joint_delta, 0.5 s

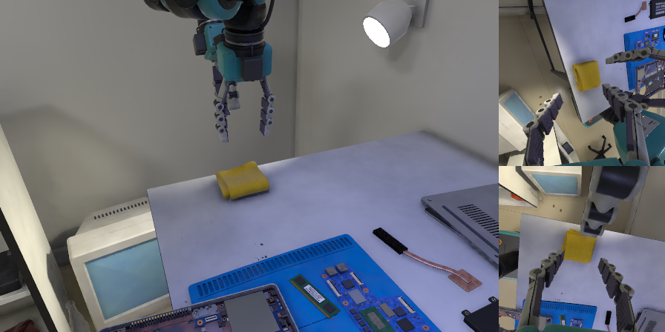R joints -40 52 117 6 84 -49, 548 292 132, 0 14 -99, 100 -3 0, 70. L joints 32 45 126 23 105 -31, 549 393 145, -1 -45 -89, -3 -89 46, 80. Torso joints 122. Camera 348 -305 403, 29 82 -49, 94 -35 -4

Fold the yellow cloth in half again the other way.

done
